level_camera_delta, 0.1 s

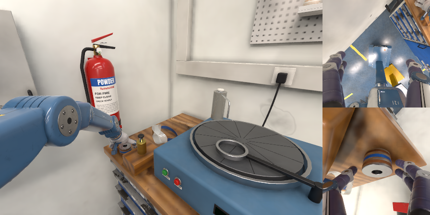R -197 471 662, 9 83 55, -100 6 7, 83, tips 0 -51 145, 12 49 146, -12 50 146. L -550 28 379, 0 100 0, 100 0 -2, 126, tips 0 75 145, 12 -74 147, -12 -74 147. Camera 1367, 0 35 94, 100 1 0

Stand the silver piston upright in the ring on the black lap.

R500499500500500500493t500507500i500495500m500495500 L500500500500500500500
